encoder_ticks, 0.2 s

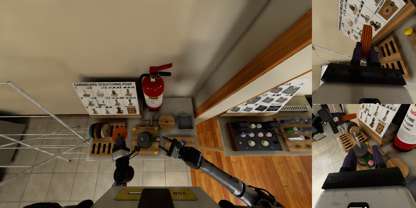R joints -18 40 -46 133 29 -19 -18, 225 -39 282, 43 85 -29, 89 -45 1, 42. L joints -48 7 -21 133 -79 -41 -3, 238 208 272, 90 32 -30, -21 -28 -94, 18. Torso joints 539. Base. Head 0 69. Camera 216 0 914, 36 0 -93, 0 -100 0
1846,2505,1525,3564,2381,1833,1838,42,1501,2131,1807,3565,1146,1578,2018,18,539,0,0,2048,2049,2831

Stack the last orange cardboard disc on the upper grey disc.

1846,2504,1524,3564,2381,1832,1838,42,1500,2149,1775,3541,995,1603,2093,12,539,0,0,2048,2049,2831
